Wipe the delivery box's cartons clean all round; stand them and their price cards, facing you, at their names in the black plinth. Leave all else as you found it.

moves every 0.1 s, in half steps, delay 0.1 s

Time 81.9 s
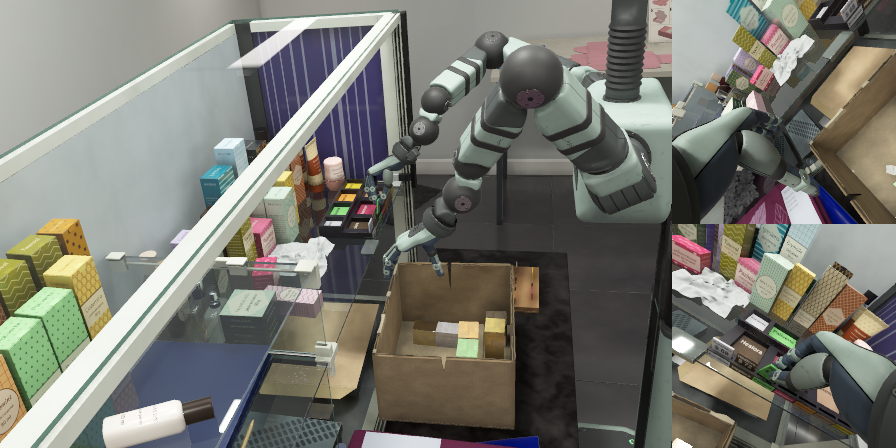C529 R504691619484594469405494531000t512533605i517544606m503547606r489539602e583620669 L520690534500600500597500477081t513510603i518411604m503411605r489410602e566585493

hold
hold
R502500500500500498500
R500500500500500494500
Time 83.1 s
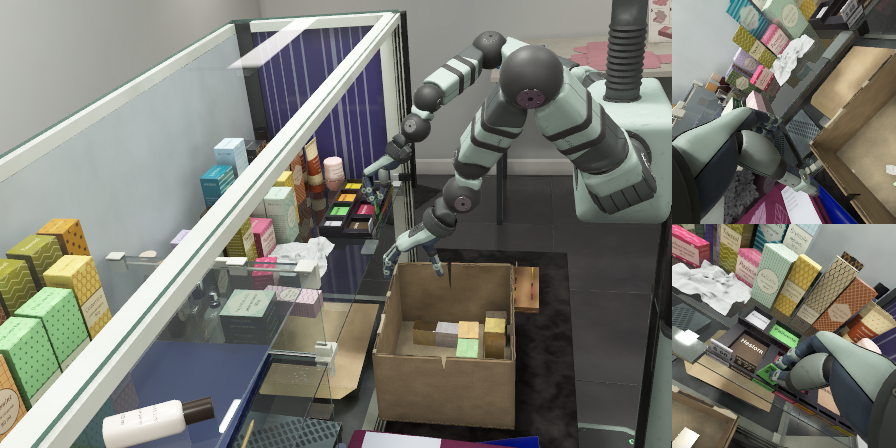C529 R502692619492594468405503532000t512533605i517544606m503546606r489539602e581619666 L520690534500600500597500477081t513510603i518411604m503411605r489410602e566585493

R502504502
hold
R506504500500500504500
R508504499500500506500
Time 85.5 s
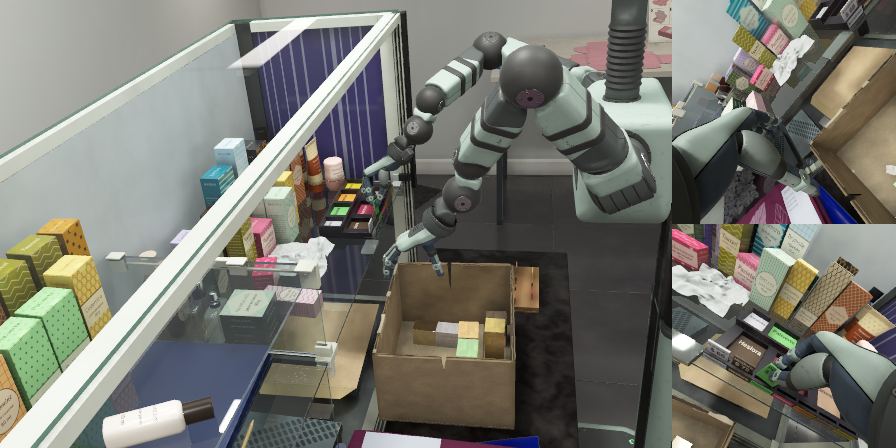C529 R502692619488594469405498531000t512533605i517544606m503546605r489539602e581620667 L520690535500600500597500477081t513510603i518411604m503411605r489410602e566585493

hold
hold
hold
hold
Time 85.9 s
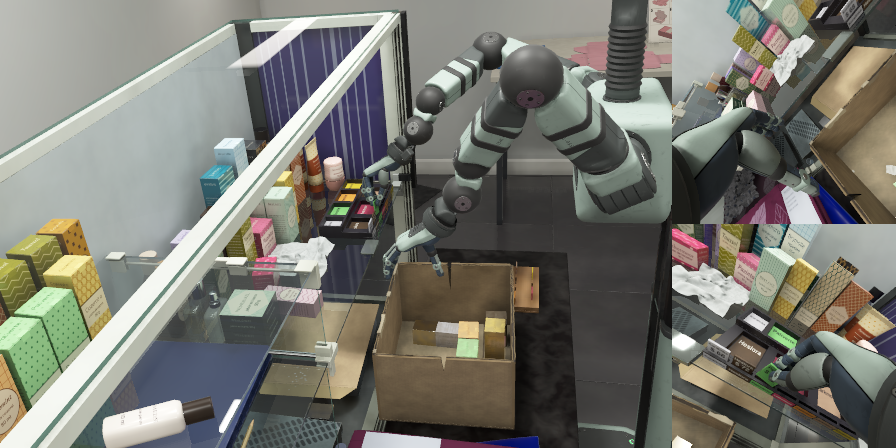C529 R502692619488594469405498531000t512533605i517544606m503546605r489539602e581620667 L520690534500600500597500477081t513510603i518411604m503411605r489410602e566585493

R502500498
R504502498500502502500
R504502498502502506500
R506502500502504506500
R506502500500506506500
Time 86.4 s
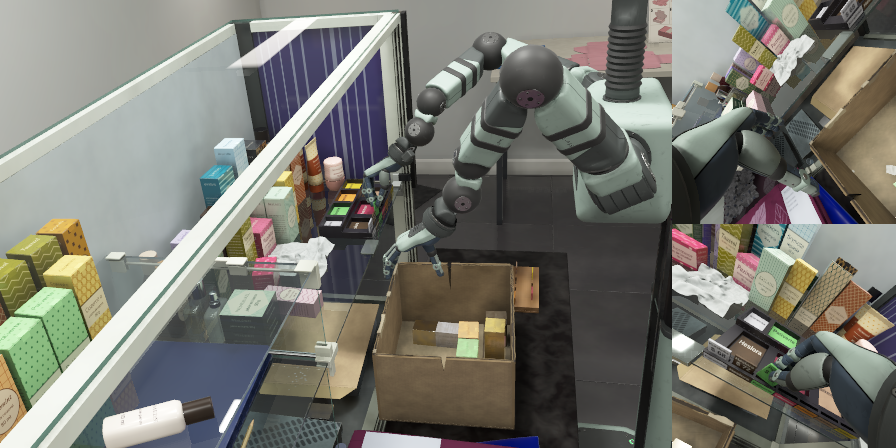C529 R502693619485594470406495533000t512533605i517544606m503546605r489539602e581620667 L520690534500600500597500477081t513510603i518411604m503411605r489410602e566585493

R506502500500504506500
R506500502500504504500
R504500502
Rt501509497i500494498
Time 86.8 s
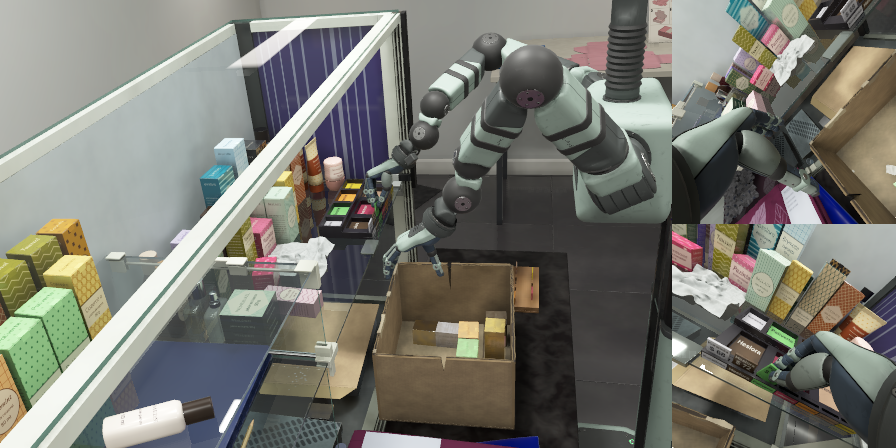C529 R503693619481594471407492536000t512533605i517544606m503546606r489539602e581620668 L520690534500600500597500477081t513510603i518411604m503411605r489410602e566585493

hold
hold
R502498500500500502500
hold
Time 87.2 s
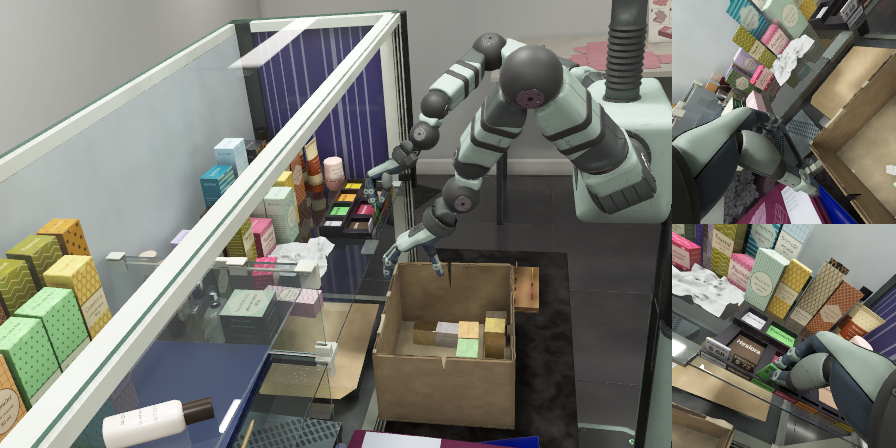C529 R503693619481594471407492536000t512533605i518544606m503546606r489539602e581621668 L520690534500600500597500477081t513510603i518411604m503411605r489410602e566585493

R504498502502500502500
R504498500508500499500
R502498496516500497500
R501498490522498496500
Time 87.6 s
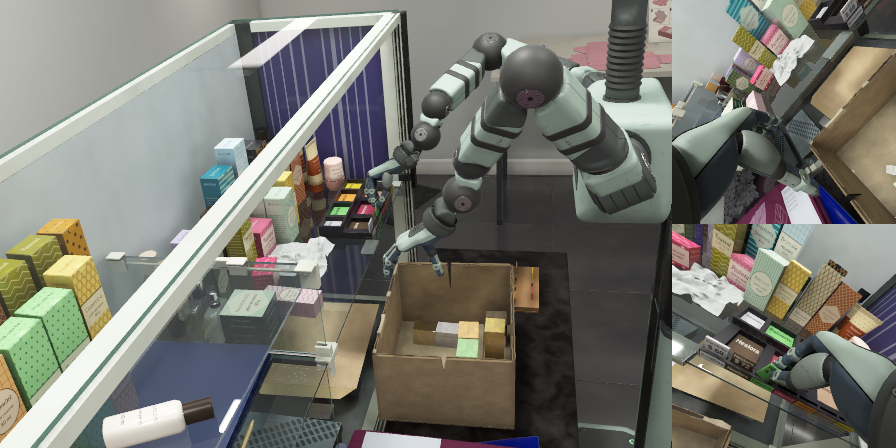C529 R503693620481595475407490536000t512533605i518544606m503546606r489539602e580619665 L520690535500600500597500477081t513510603i518411604m503411605r489410602e566585493

R501500488524498496500
R499502488522500496500
R499502490518502497500
R502506496
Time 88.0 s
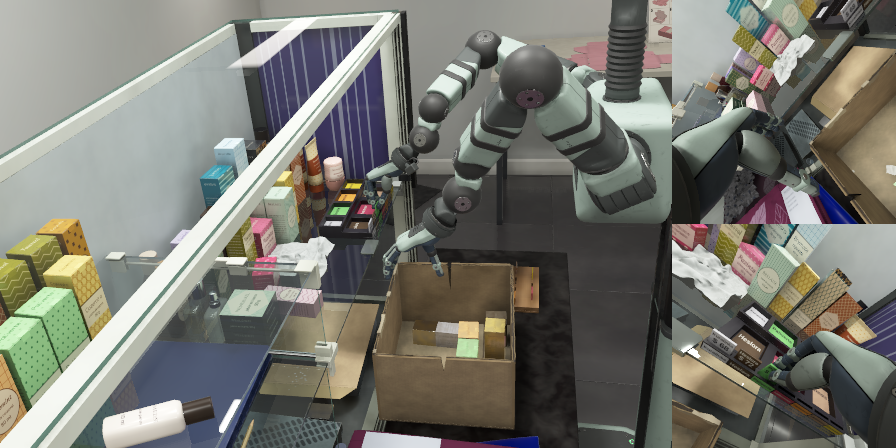C529 R502694618484598491406488533000t512533605i518544606m503546606r489539602e574616656 L520690534500600500597500477081t513510603i518411604m503411605r489410602e566585493

R502508498
R502508500
R502504500
hold
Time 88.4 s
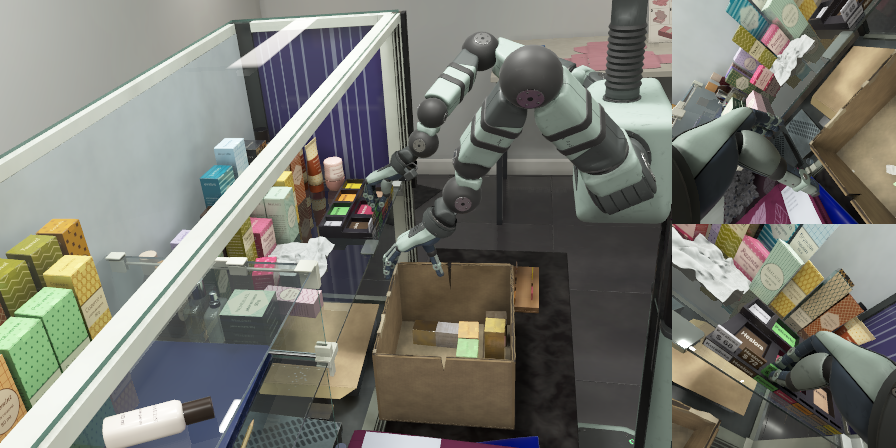C529 R502695618484598493407487534000t512533605i518544606m503546606r489539602e574616655 L520690535500600500597500477081t513510603i518411604m503411605r489410602e566585493

hold
Rt501506498i500496499
Rt500502500i500499500m500499500
Rt500499500i500501500m500501500
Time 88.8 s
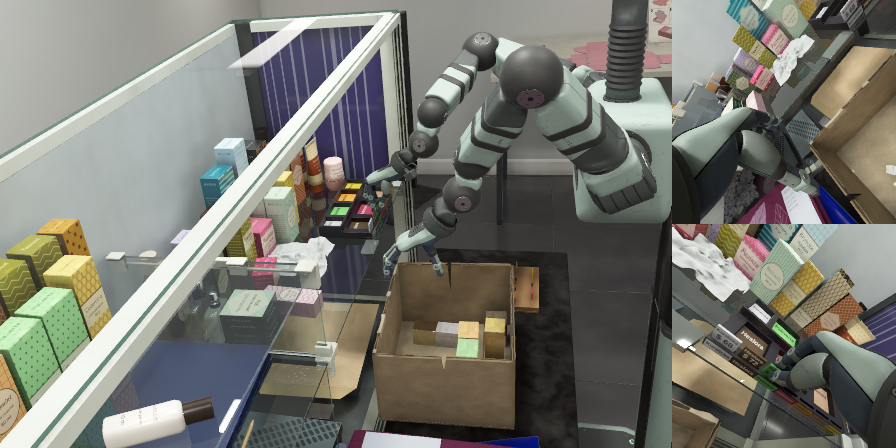C529 R502695617484598493407487534000t512533605i518544606m503546606r489539602e574617655 L520690534500600500597500477081t513510603i518411604m503411605r489410602e566585493

Rr500501500
Ri500501501m500502500r500502500
Rt500500499i500503501
Rt501497499i500505500m500504500r500504500
